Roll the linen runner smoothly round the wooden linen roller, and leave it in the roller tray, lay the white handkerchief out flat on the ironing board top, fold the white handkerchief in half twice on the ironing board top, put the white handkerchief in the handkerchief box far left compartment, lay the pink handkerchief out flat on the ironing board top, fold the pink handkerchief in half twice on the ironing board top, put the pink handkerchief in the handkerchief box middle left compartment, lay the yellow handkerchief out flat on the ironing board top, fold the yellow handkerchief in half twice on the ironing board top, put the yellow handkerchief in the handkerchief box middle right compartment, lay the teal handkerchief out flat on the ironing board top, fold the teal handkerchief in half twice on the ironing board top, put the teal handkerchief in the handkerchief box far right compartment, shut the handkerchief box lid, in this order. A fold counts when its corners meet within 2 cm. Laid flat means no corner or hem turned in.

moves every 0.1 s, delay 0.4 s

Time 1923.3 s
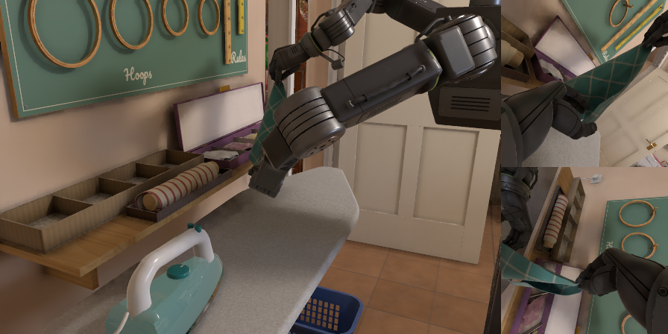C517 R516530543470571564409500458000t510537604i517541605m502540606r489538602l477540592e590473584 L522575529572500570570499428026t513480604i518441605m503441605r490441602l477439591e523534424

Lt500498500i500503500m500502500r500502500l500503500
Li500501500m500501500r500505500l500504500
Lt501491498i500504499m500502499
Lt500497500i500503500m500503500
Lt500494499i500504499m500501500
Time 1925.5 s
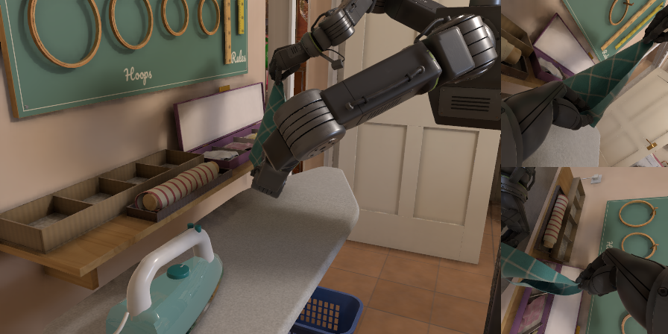C517 R516530543470571564409500458000t510537604i517541605m502540606r489538602l477540592e590473584 L523576530572500570570499428000t513467605i518454606m503455606r490456602l477453591e523535425

Lt503473489i497516493m501508496
hold
hold
hold
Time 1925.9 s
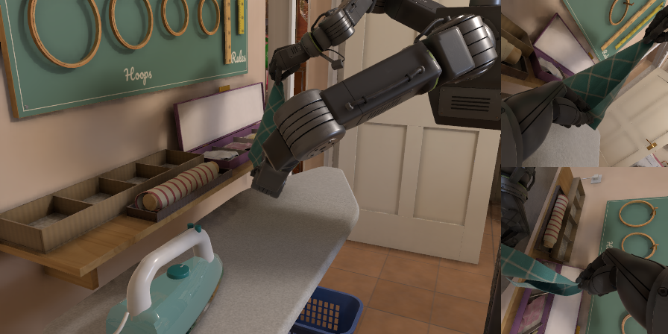C517 R516530543470571564409500458000t510537604i517541605m502540606r489538602l477540592e590473584 L523576530572500570570499428000t512466606i519455606m503458606r490461602l476459592e523535425

Lm500509496
hold
hold
Lt503477490i494516493
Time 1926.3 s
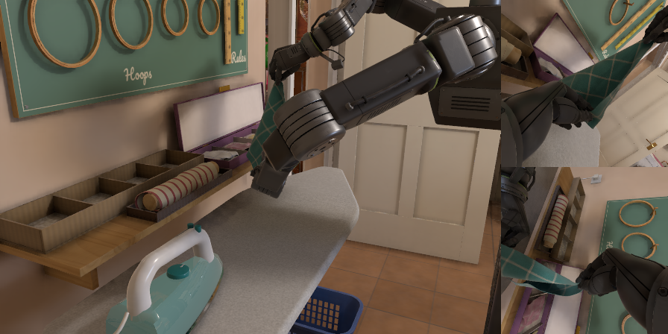C517 R516530543470571564409500458000t510537604i517541605m502540606r489538602l477540592e590473584 L523576530572500570570499428000t513462605i522457606m504458606r490462602l477460591e523535425

hold
hold
Lt504479490
hold
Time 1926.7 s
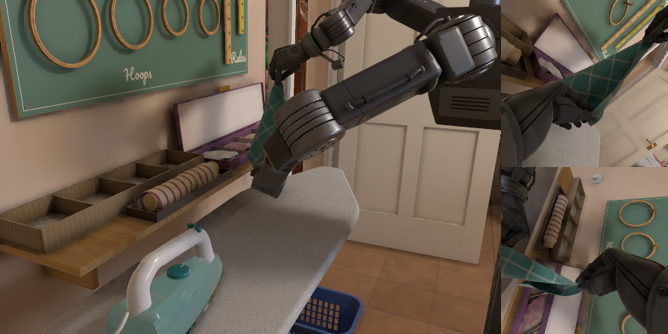C517 R516530543470571564409500458000t510537604i517541605m502540606r489538602l477540592e590473584 L523576530572500570570499428000t513460605i522457606m502460606r490462602l477460591e523535425

Lm503508496
hold
hold
hold
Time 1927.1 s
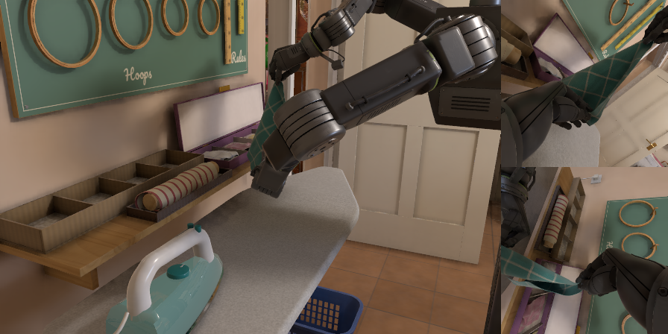C517 R516530543470571564409500458000t510537604i517541605m502540606r489538602l477540592e590473584 L523576530571500570570499429000t511459604i519454607m502460606r490462602l477460591e523535425

hold
Li496522491
hold
hold
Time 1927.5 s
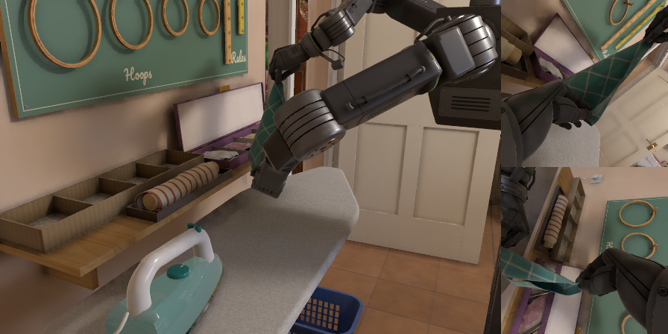C517 R516530543470571564409500458000t510537604i517541605m502540606r489538602l477540592e590473584 L523576530571500570570499429000t516459604i520451607m506460607r490462602l477460591e523535425

hold
R503502503498501500500 L500499497497499504500
R505504506496503500500 L499497494493498507500e498486490
R507505508494504500500 L497495491491497510500
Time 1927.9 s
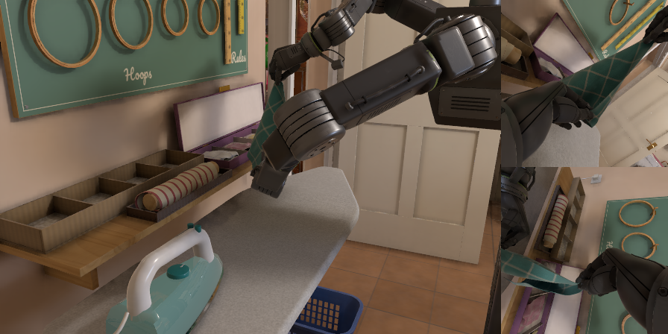C517 R516530543470571564409500458000t510537604i517541605m502540606r489538602l477540592e590473584 L523576530572500570570499428000t516460605i520452607m506463605r490462602l477460591e523535425

R508506509493505501500 L496494490490497511500
R508506509493505501500 L495494490490497511500
R507506509493505501500 L495493490489497512500
R507506509493505500500 L495493491489497512500
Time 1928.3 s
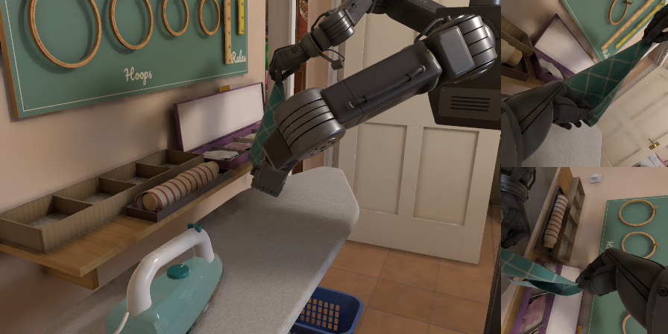C517 R516531543471572563409500458000t510537604i517541605m502540606r489538602l477540592e590473585 L523576530571503570570500429000t516460605i520453607m506463605r490462602l477460591e523534424

R507505508492505500500 L495492491489497512500
R507505509492505500500 L495492492490497511500
R507505509492505500500 L495492492490497511500
R506506509493505500500 L496492493490497511500
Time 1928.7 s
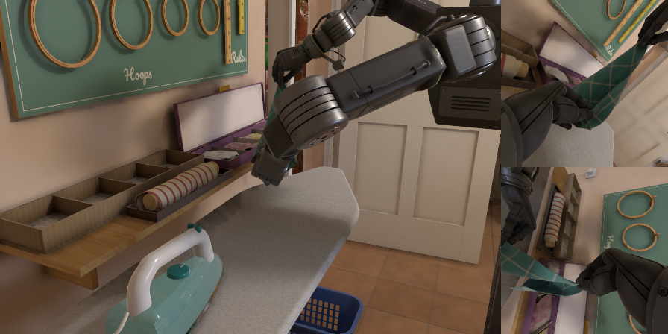C517 R519533546474577558407496464000t510537604i517541605m502540606r489538602l477540592e593476589 L521574526567521572573500432000t516460605i520453607m506464605r490462602l477460591e523527418

R506507509493505500500 L495492493489497512500
R506508509492506501500 L495492493489497512500
R506509509491507501500 L495491493489497512500
R507509510490508501500 L495491493489497512500
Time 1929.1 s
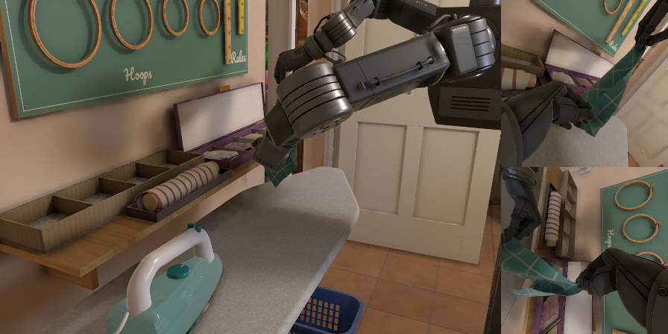C517 R520534549476581554405493469000t510537604i517541605m502540606r489538602l477540592e595477592 L519572524561535571575502434000t516460605i520453607m506464604r490462602l477460591e523523415

R508509510490509500500e508507509 L494491493488497511500
R508509510490510500500e508506508 L493490494488497511500
R507510509490510500500 L493490495488497511500
R506510509490510501500 L493489496488497512500
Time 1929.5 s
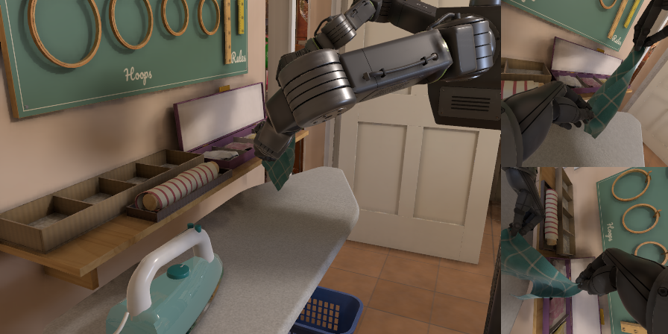C517 R522536551479585548404490475000t510537604i517541605m502540606r489538602l477540592e597480595 L517570522554550568577504436000t516460605i520453607m505464604r490462602l477460591e524518412

R506510509490509501500 L493489497488497512500
R506511508490509501500 L494489497488497512500
R506511507491509500500 L494489497488497512500
R505512506490509500500 L494489497488497511500
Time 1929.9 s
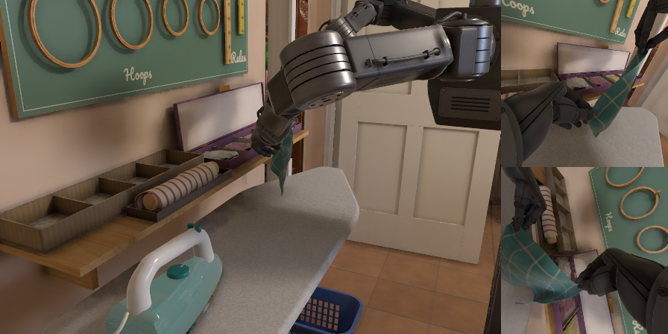C517 R524539554483590540402488486000t510537604i517541605m502540607r489538602l477540592e599482598 L514567520545564562579505438000t516461605i520453607m505464604r490462602l477460591e523512411

R504512506490509501500 L495490498488497511500
R504511506490509502500 L495490499488497512500
R503512506490509503500 L496490501488497513500
R503511506489508504500 L497489502488497513500
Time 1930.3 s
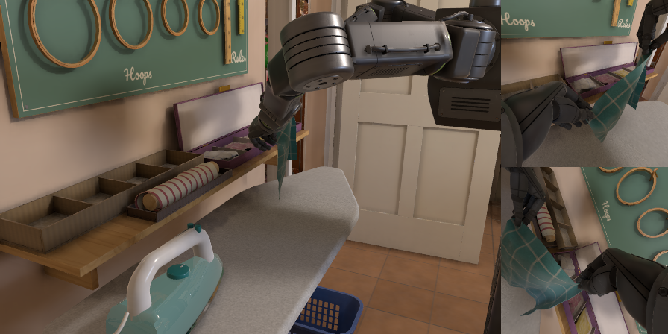C517 R525542556486594532401486497000t510537604i517541605m502540607r489538602l477540592e601486601 L511564519534576555580507440000t516461605i520454607m505464604r490462602l477460591e523505412

R503512506489508505500 L497489503489496513500
R503512506489507505500 L497489503489496514500
R502513506489507505500 L496490504489496514500e494484519
R501513507489508505500 L496490504489496514500
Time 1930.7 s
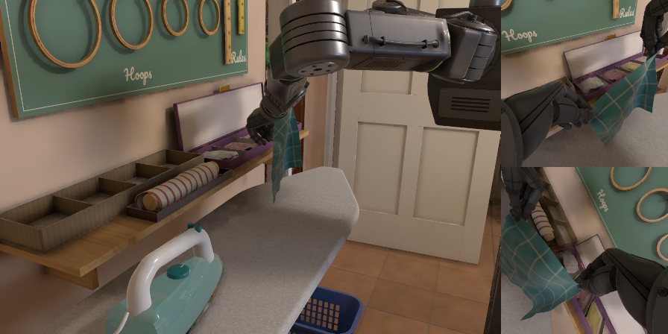C517 R526546558487596524401485508000t510537604i517541605m502540607r489538602l477540592e603490603 L509561518522586546581510442000t516460605i520454607m505464604r490462602l477460591e522501414

R501514506489508505500 L497491504488496514500
R500513506489508506500 L497490505488496513500
R499513505489507505500e507513505 L498491504489496513500
R499509503492505504500 L498493503492497510500
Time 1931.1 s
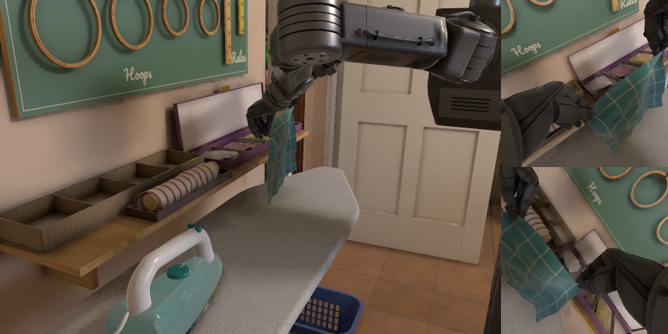C517 R527549560484598513403482517000t510537604i517540605m502540607r489538602l477540592e606495606 L507558518508593536581514444000t516460605i520454607m505465604r490462602l477460591e520497418

hold
hold
hold
L501500500
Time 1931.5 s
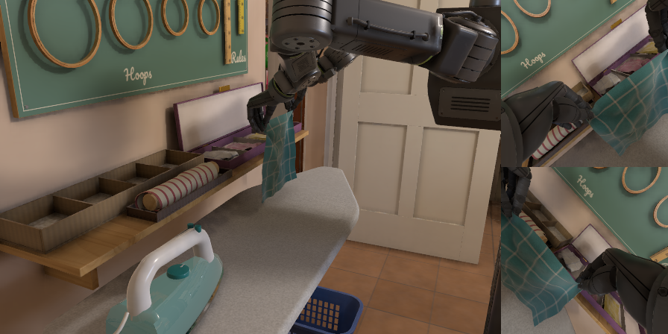C517 R526554561479598502406479529000t510537604i517540605m502540607r489538602l477540592e609500608 L505555520492597523581520445000t516460605i520454607m505465604r490462602l477460591e518491427

hold
hold
hold
hold
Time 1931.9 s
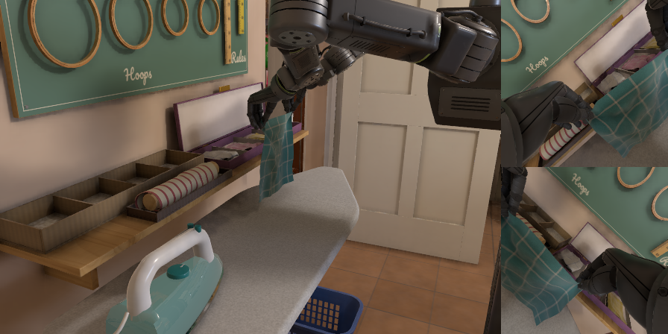C517 R526554561478597500407479531000t510538604i517540605m502540607r489538602l477540592e609501608 L505554520488597520581521445000t516460605i520454607m505465604r490462602l477460591e518490428

hold
hold
hold
R493505500499500501500 L493504499
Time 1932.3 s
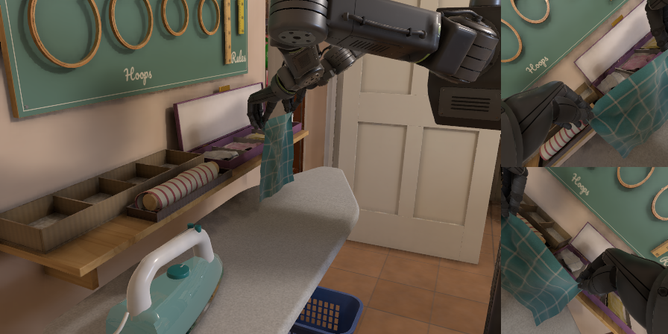C517 R526555562478597500407479531000t510538604i517540605m502540607r489538602l477540592e609501608 L505554520488597520581521445000t516460605i520454607m505465604r490462602l477460591e518490428

R485508500499499502500 L486507498501500501500
R479512500 L480511497
R477513500499498503500 L478512497
R480514499498498503500 L480514495501500501500
R485515497498498503500 L483514494502501501500
R489515495499499503500 L488515492502500502500
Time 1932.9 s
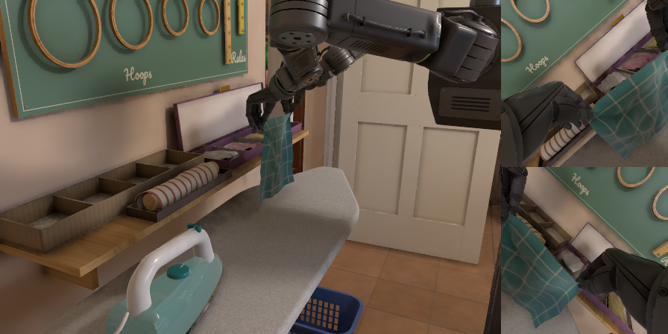C517 R524555562477597499407478531000t510538604i517540605m502540607r489538602l477540592e608501608 L503555520488597520581521445000t516460605i520454607m505465604r490462602l477460591e518491428

R492515492500500503500 L491516490502500502500e501510493
R494516490500500503500 L494517489
R495517490e491511494 L496518489501500502500
R496517491500500503500e491510494 L497518491501500502500
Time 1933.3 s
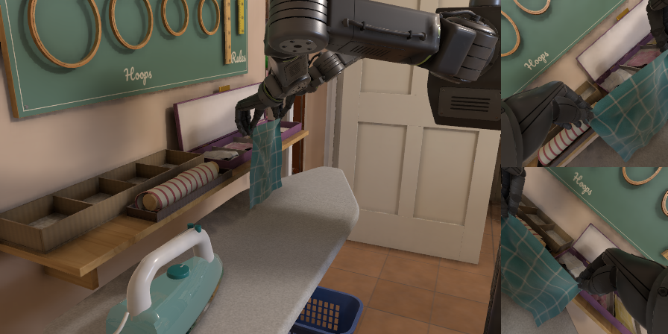C517 R517559561475597497407477529000t510538604i517540605m502540607r489538602l477540592e605505606 L497559519487597521581523445000t516460605i520454607m505465604r490462602l477460591e518494426

R497517492e492511494 L498517493501500502500
R500518494501500502500e495513496 L499519494501500502500
R502518494501500502500e497513497 L501518495
R505519494 L504519494501499502500
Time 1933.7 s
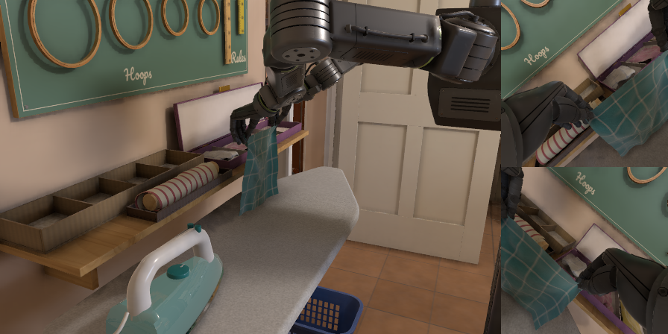C517 R515564559472596497408474529000t510538604i517540605m502540607r489538602l477540592e602509605 L494563516486596523580525446000t516460605i520454607m505465604r490462602l477460591e518497424

R508518493 L508519493
R511519492500500502500 L512519492
R513520492 L514519490501500501500
R515521491 L515519490
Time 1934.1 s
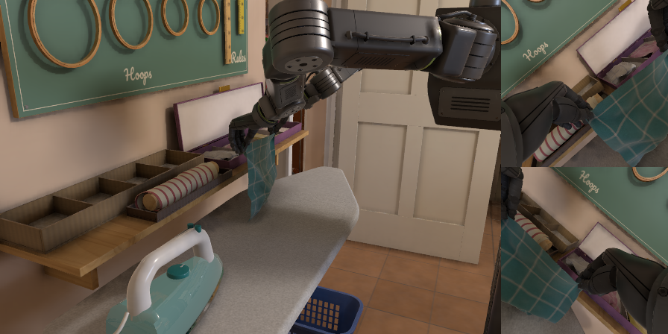C517 R514569557470596498408472529000t510538604i517540605m502540607r489538602l477540592e600512603 L493569514484596524580527446000t516460605i520454607m505465604r490462602l477460591e518501423

R516521490500501501500 L515519490501500501500e505522489
R516521489 L515521490501500501500
R516520489501500502500 L516521490501500501500
R515520490501500502500 L516522491501500502500
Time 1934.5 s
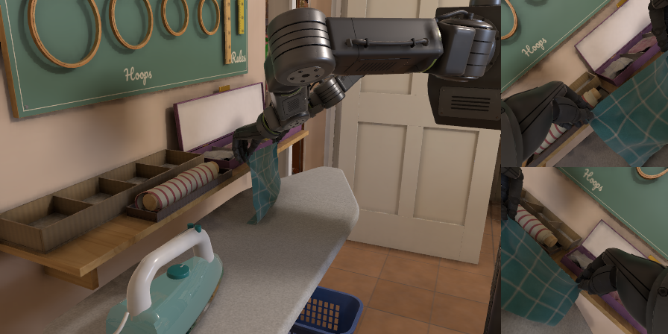C517 R516575555469595498409471529000t510538604i517540605m502540607r489538602l477540592e600517603 L496574512482595524580528447000t516460605i520454607m505465604r490462602l477460591e518505422

R514519492501500502500 L516521492502500502500
R515519492500500502500e502515498 L516521492
R515519492500500503500e502515498 L516521491502500502500e503515497
R516520491 L516521490
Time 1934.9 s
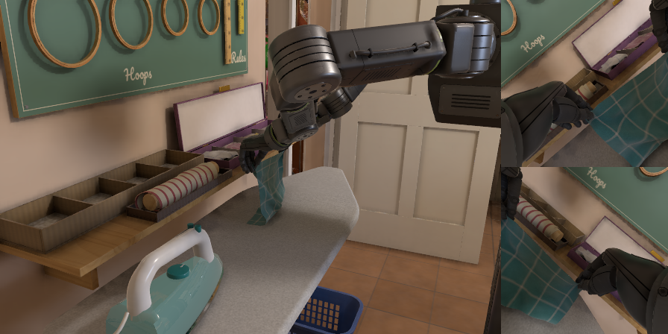C517 R520581552468595498409470529000t510538604i517540605m502540607r489538602l477540592e601522602 L500580509481595525580530447000t516461605i520454607m505465604r490462602l477460591e520511419

R516519492501500503500 L516520490501500502500
R517520491 L517520490501500502500
R518520491501501503500 L517520491502499503500
R517520491 L517520491
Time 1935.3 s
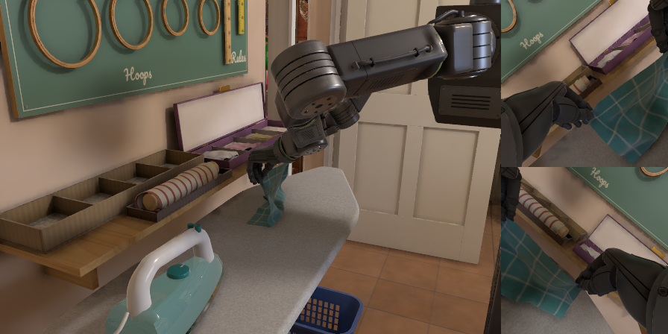C517 R525587549466594499410467529000t510538604i517540605m502540607r489538602l477540592e602527601 L504587507480594527579532448000t516461605i520454607m505465604r490462602l477460591e521517417

R516519491501501503500 L517519491502500502500
R516520491501500503500 L518518491502500502500
R517521491501500503500e504517494 L518518491502500503500
R518521491501500503500 L518517491e508519496
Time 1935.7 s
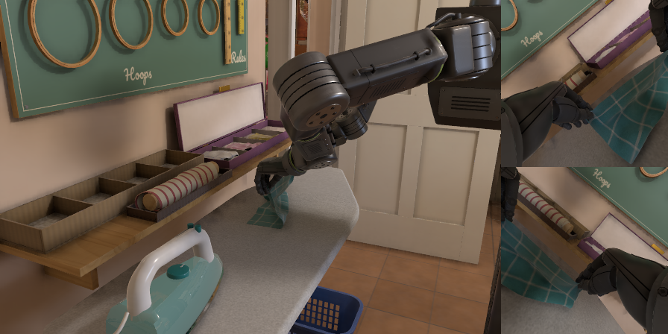C517 R529593547463593500411465529000t510537604i517540605m502540607r489538602l477540592e603532600 L509593504477593528578535448000t516461605i520454607m505465604r490462602l477460591e522521416

R517519491501500503500e509520494 L517517492502500503500
R518518492500500503500e515525494 L517517492
R517517492501500503500e520528494 L518518491502500503500e509519496
R518517492501501504500e523530494 L518517491502499503500e511521494
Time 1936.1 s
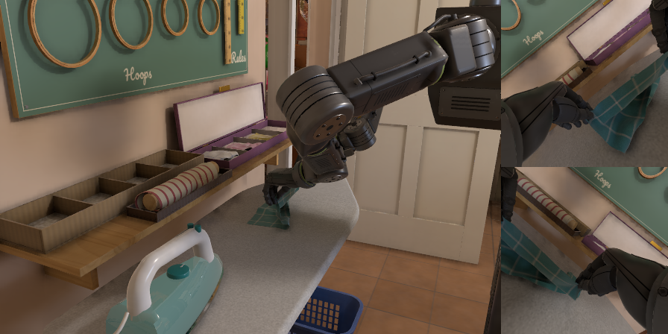C517 R535599544460592501412461529000t510537604i517540605m502540607r489538602l477540592e605539598 L515599501475592530577538449000t516461605i520454607m505465604r490462602l477460591e524528416

R516516492e523528492 L517516491502499503500e512520494
R513512494e518521494 L512511493
R508507497500500502500 L508507496
hold
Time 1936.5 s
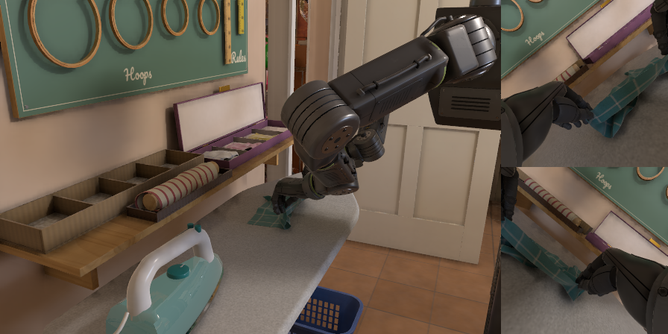C517 R539604541458591502413459529000t510537604i517540605m502540607r489538602l477540592e608544597 L519603499473591532577541450000t516461605i520454607m505465604r490462602l477460591e526532415

hold
hold
hold
B499500500
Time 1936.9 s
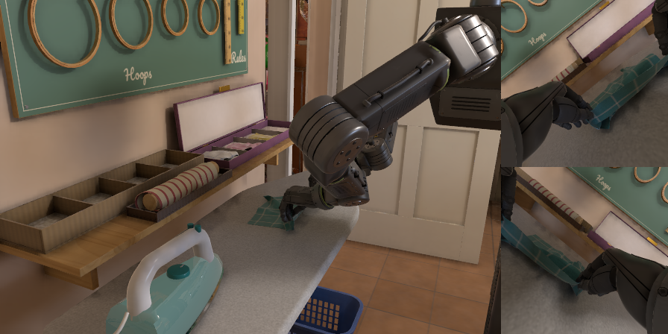C517 R543608539455589503415457529000t510537604i517540605m502540607r489538602l477540592e614552595 L523607497470590533576543451000t516461605i520454607m505465604r490462602l477460591e529537413

B490500500
B475499500
B460499500
B453499500
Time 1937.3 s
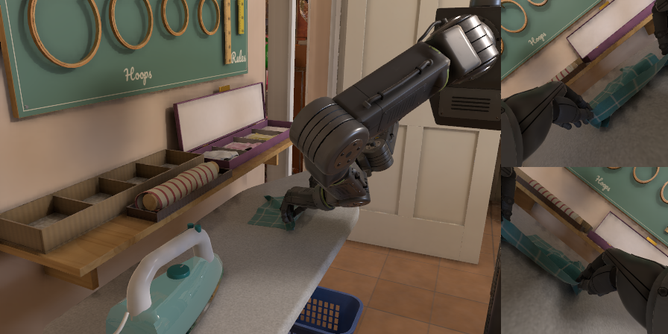C517 R543608539455589502415456529000t510537604i517540605m502540607r489538602l477540592e614552595 L523607497470590533576543451000t516461605i520454607m505465604r490462602l477460591e529537413

B455499500
B467499500
R496503502 B484500500
hold
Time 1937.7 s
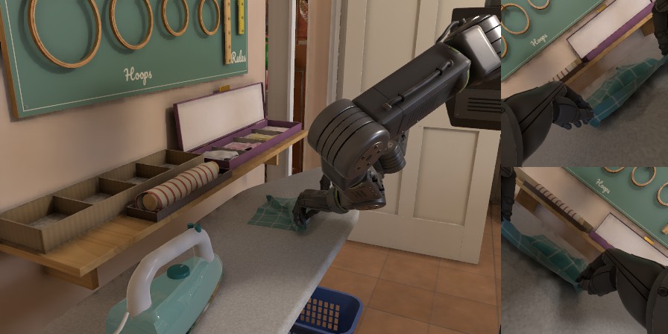C517 R553608534455589502415456529000t510537604i517540605m502540607r489538602l477540592e622552591 L533607491470590533576543451000t516461605i520454607m505465604r490462602l477460591e537537409

hold
hold
hold
hold
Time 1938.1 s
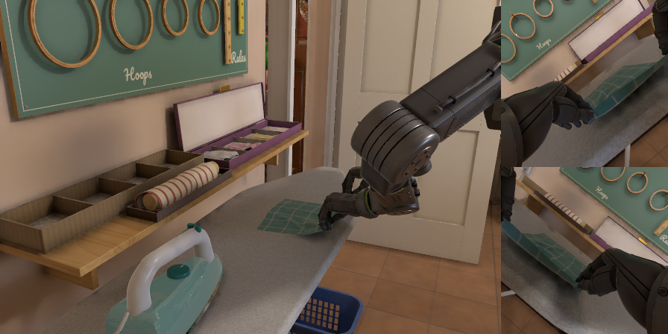C517 R564608528454589503415456529000t510537604i517540605m502540607r489538602l477540592e635552584 L544607485470589533576544452000t516461605i520454607m505465604r490462602l477460591e549537402

hold
R500501500
hold
hold
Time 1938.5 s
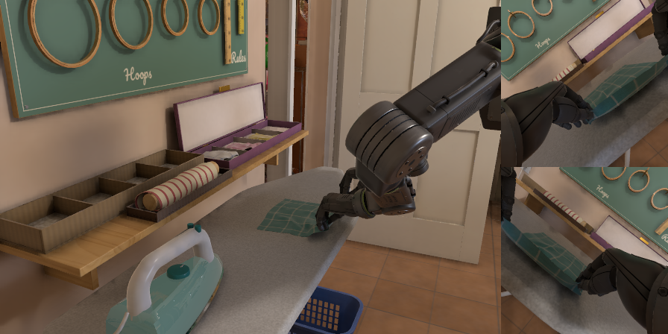C517 R563608529455589502415456529000t510537604i517540605m502540607r489538602l477540592e634552584 L543607486470590533576543451000t516461605i520454607m505465604r490462602l477460591e549537402

hold
hold
hold
R503505499 L503505498
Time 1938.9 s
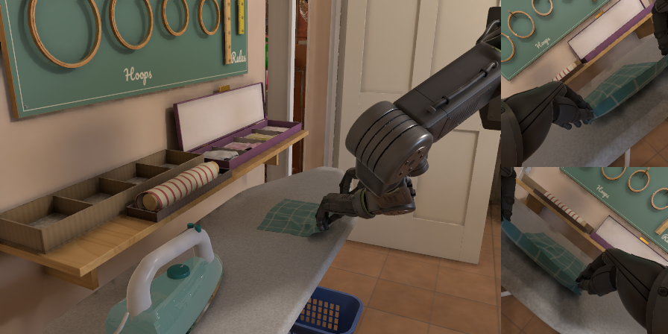C517 R563608529455589502415456529000t510537604i517540605m502540607r489538602l477540592e634552584 L543607486470590533576543451000t516461605i520454607m505465604r490462602l477460591e549537402

R505509499e507508497 L505509496
R506512498e510512495 L507512495
R506513497e512513494 L507512494e506508497
R506511497e511512494 L506511495e507508496
R505509498e511511495 L505508496e507508495
R505507498t504514494i499493497m502496497r500502500l500502500e511510496 L504506497t498485493i497514494m499499499r500497500l500497501
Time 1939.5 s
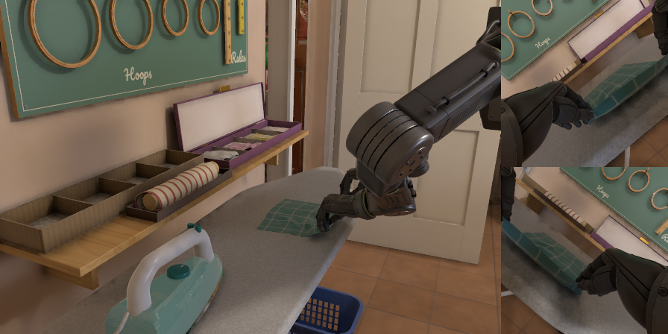C517 R563609529455589502415456529000t510537604i517540605m502540607r489538602l477540592e635553584 L543608485470590533576543451000t516461605i520454607m505465604r490462602l477460591e549537402

Rt503506498i500498499m502499498r500504500l500503500e510508496 L504504498t497494497i497509497m499497500l500497500
R503502499t503493500i500509501m501508499r499510500l500509500 Lt496508500i499500499m499489502r500494499l499489501
Rt503489500i501514501m501513499r500512500l500511500 Lt496513500i498493499m499483502r500490500l499487501
Rt502487500i500511499m501511498 Lt496514499i499491498m498482502r500492500l500490500
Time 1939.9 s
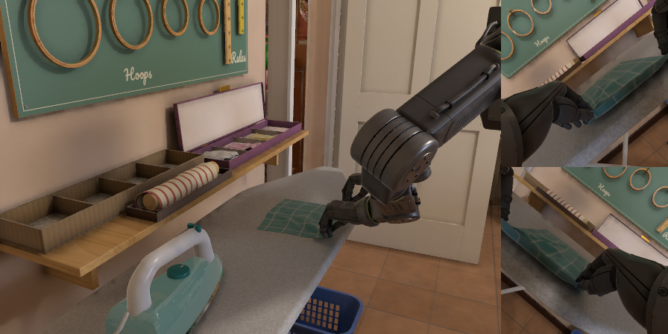C517 R565612528455589502415456529000t510537604i517540605m502540607r489538602l477540592e638556582 L545611484470590533576543451000t516461605i520454607m505465604r490462602l477460591e551540402

Rt500492501i500508499m501508499l500506500 L501501499t497511499m499487501r500492501
Rt500498501i500501500m500501500 Lt500503499i500497499m500497500l501499499
Rt500498500i500501500m500501500r500504500l500504500 Lt501502500i500498500m500499500r500494500l501496500
R502501499 L502501499r500496500
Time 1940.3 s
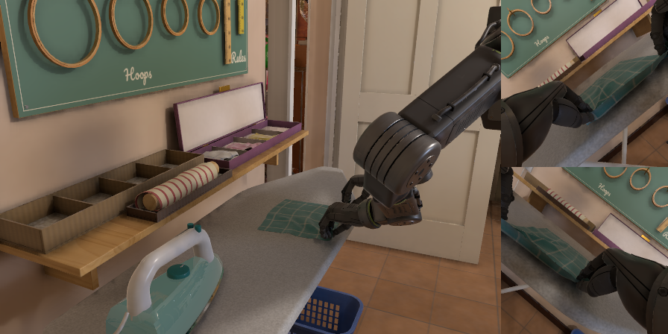C517 R565613527455589502415456529002t512533604i518548606m503547606r489547602l477548592e641558581 L546612484470590533576543451000t514467605i518454607m504456604r490456601l476451593e551541401

R503501499t500497500i500501500m500501500l500503500 L503501499m500499500r500497500l500497500
R505502498 L506501498
R508502496i500501500m500501500r500501500l500502500e508507497 L509501496t500501500i500499500m500499500r500499500l500499500
R512502495i500501500m500501500e513509496 L513501494r500499500
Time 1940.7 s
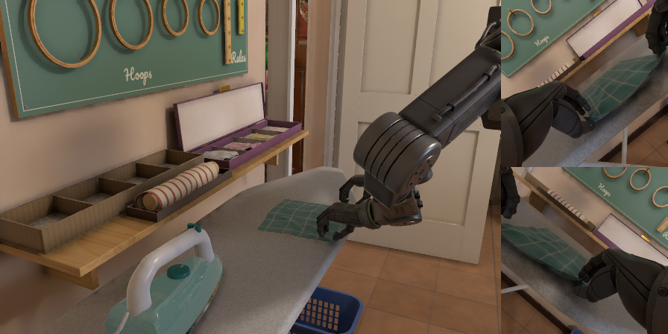C517 R565613527455589502415456529016t513526605i518554605m503554605r489552602l477554592e641558581 L546612483470590533576543451017t512475604i518446605m503446605r490447602l477446592e552541401

R515501494t500499500m500502500r500502500e516510496 L515500493t500502500i500498500m500499500r500498500l500498500e508505492
R515501495i500501500e516509496 L515500493m500499500l500499500e509506491
R513501496e515508496 L513501494r500499500e510506491
R509500497e513507497 L509500496e508504492
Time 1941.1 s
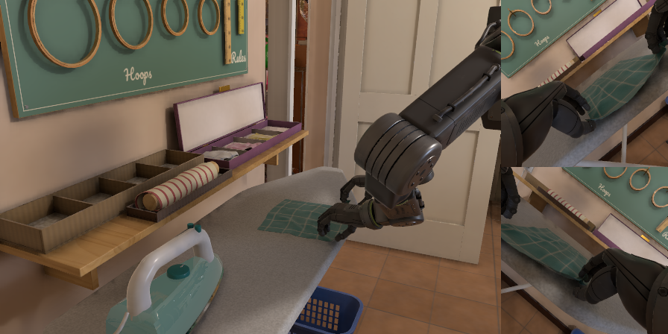C517 R566613527455589502415456529019t513523605i518555605m503555605r489555602l477557592e642559581 L547612483470590533576543451019t513476604i518445605m503445605r490445602l477443592e552541401

R504498499e511505497 L505498498e506502493
R502495499e509504498 L502495499
R501491500e509503499 L500491499
R501489500e509502499 L500488499
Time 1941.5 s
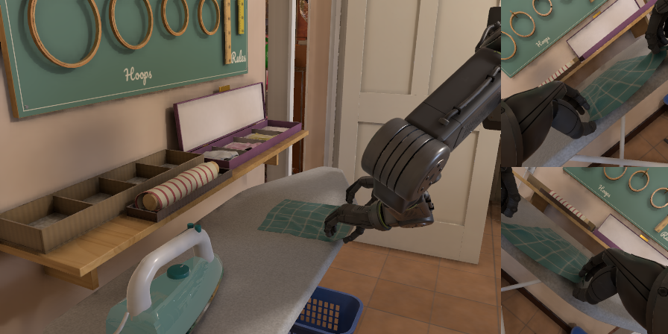C517 R570613525455589502415456529022t513523605i518556605m503557605r489557602l477558592e646562580 L551612481470590533576543451022t513478604i518443605m503444605r490443602l477441592e554542399

R501487501e508502500 L500487499
R501490501501500500500e506501500 L501490500
hold
hold
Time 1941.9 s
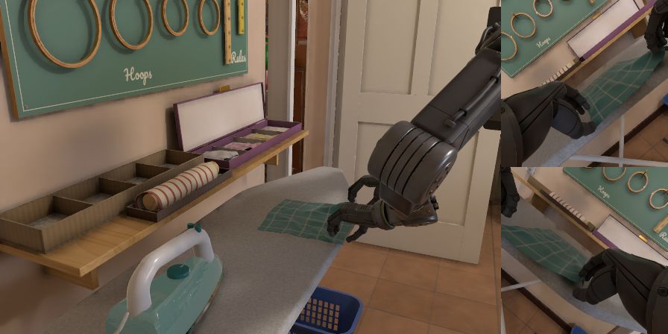C517 R571612525455589502415456529022t513522605i518556605m503557605r489557602l477558592e650563580 L552611480470590533576543451022t513478604i518443605m503444605r490443602l477441592e556542397

hold
hold
hold
hold
